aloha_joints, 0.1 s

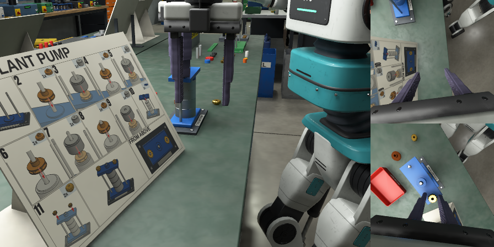R joints 100 13 -86 83 -81 98 -133, 468 -16 158, 0 0 -100, -40 92 0, 35. L joints 116 48 -106 97 -72 92 -65, 470 253 168, 0 0 -100, -92 38 0, 76. Torso joints 354. Base. Camera 613 889 363, -16 -92 -36, -98 17 0
[2.030, 0.839, -1.850, 1.697, -1.265, 1.602, -1.143, 0.59, 1.746, 0.224, -1.494, 1.447, -1.417, 1.704, -2.314, 0.27, 0.354, 0.000, 0.000, 0.000]

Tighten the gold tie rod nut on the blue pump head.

[2.030, 0.839, -1.850, 1.698, -1.265, 1.602, -1.142, 0.59, 1.747, 0.224, -1.494, 1.447, -1.416, 1.703, -2.306, 0.00, 0.354, 0.000, 0.000, 0.000]
